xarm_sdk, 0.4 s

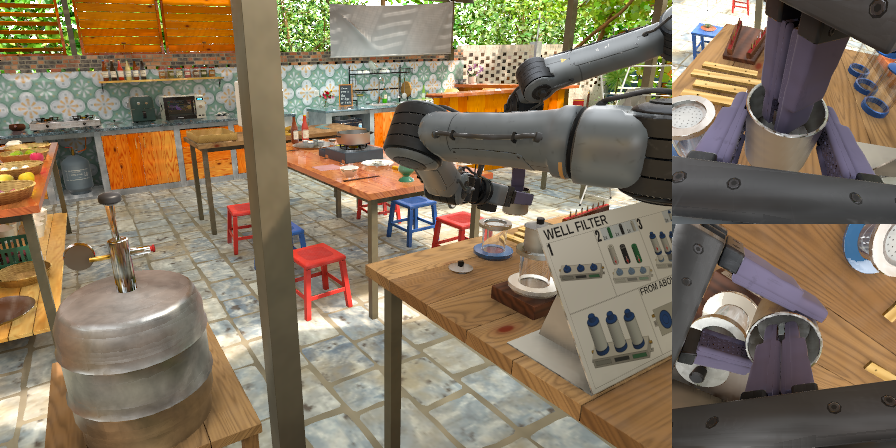R 581 -78 1046, -1 0 -100, 75 -67 -1, 5. L 581 -79 1032, 8 -96 -26, -100 -9 0, 60. Base. Camera -286 798 1354, 87 -38 -32, -41 -91 -3
right.set_servo_cartesian([580.7, -77.9, 1045.7, -179.6, 0.0, 48.3])
right.set_gripper_position(45)
left.set_servo_cartesian([580.8, -78.8, 1031.8, 179.6, -75.0, -84.7])
left.set_gripper_position(546)
base.move(0.0, 0.0, 0.0)

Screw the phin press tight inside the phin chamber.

right.set_servo_cartesian([580.8, -77.8, 1044.3, -179.9, 0.5, -0.6])
right.set_gripper_position(0)
left.set_servo_cartesian([580.9, -79.0, 1032.3, 179.7, -75.0, -84.7])
left.set_gripper_position(457)
base.move(0.0, 0.1, 0.0)
